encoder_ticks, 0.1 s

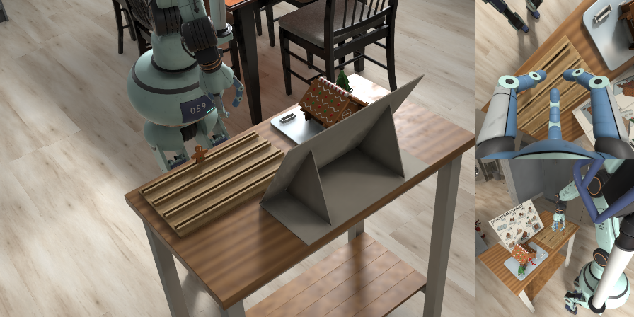R joints 19 13 111 15 57 -46, 386 -90 157, -7 21 -98, 96 29 0, 32, tips 0 -24 146, 21 12 146, -21 12 146. Torso joints 280. Base. Camera 1593 -790 1080, -68 40 -62, 58 80 -12
2268,2198,3313,2217,2698,1530,32,0,-24,146,21,12,146,-21,12,146,280,0,0,2048

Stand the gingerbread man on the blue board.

2360,2223,3285,2243,2714,1530,33,0,-24,146,22,13,146,-22,12,146,280,0,0,2048
